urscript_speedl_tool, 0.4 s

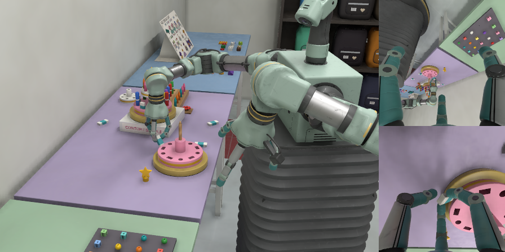R -123 759 1511, 0 100 0, 76 1 -65, 23, tips 0 -19 146, 17 9 146, -18 9 146. L 117 489 860, -20 91 38, -55 21 -81, 142, tips 0 82 147, 71 -41 147, -71 -41 147. Base. Camera 831, 0 43 90, 100 -1 0

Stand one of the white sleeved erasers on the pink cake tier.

speedl(in_tool([0.000, 0.038, -0.022, 0.00, 0.00, 0.00]), a=5) # right
rq_move(219) # right
set_thumb([0.000, 0.000, 0.000]) # right
set_index([0.000, 0.000, 0.000]) # right
set_middle([-0.001, 0.000, 0.002]) # right
speedl(in_tool([0.000, 0.000, 0.000, 0.00, 0.00, 0.00]), a=5) # left
rq_move(0) # left
set_thumb([0.000, 0.000, 0.000]) # left
set_index([0.000, 0.000, 0.000]) # left
set_middle([0.000, 0.000, 0.000]) # left
set_base([0.000, 0.000, 0.000])
